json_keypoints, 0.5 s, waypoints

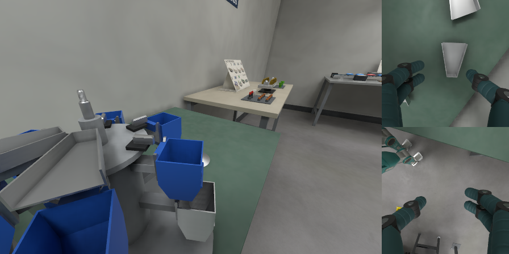R 303 -407 388, -1 0 -100, 80 -60 -1, 60, tips 0 -39 146, 12 38 146, -12 38 146. L 493 529 97, -1 1 -100, 54 84 1, 65, tips 0 42 146, 12 -40 147, -12 -41 147. Base. Head -18 26. Camera 195 -28 314, 86 -28 -44, -31 -95 0
{"right": {"points": [303.9, -407.7, 508.0, 271.2, -383.3, 388.3, 334.7, -431.6, 387.7], "thumb": [0.0, -39.1, 145.6], "index": [11.5, 38.0, 146.5], "middle": [-11.5, 37.6, 146.4]}, "left": {"points": [493.4, 527.3, 217.3, 515.7, 564.8, 97.6, 469.6, 493.0, 96.9], "thumb": [0.0, 41.7, 145.6], "index": [11.5, -40.4, 146.6], "middle": [-11.5, -41.0, 146.8]}, "base": [0.0, 0.0, 0.000], "head": [-0.312, 0.451]}

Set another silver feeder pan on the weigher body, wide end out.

{"right": {"points": [303.8, -407.5, 507.8, 270.7, -382.7, 388.1, 335.0, -431.6, 387.4], "thumb": [0.0, -38.9, 145.5], "index": [11.5, 38.1, 146.5], "middle": [-11.5, 38.0, 146.4]}, "left": {"points": [497.1, 544.6, 197.0, 519.6, 583.6, 77.8, 473.8, 510.9, 76.4], "thumb": [0.0, 42.3, 145.9], "index": [11.5, -40.7, 146.6], "middle": [-11.5, -41.3, 146.8]}, "base": [0.0, -0.1, 0.000]}
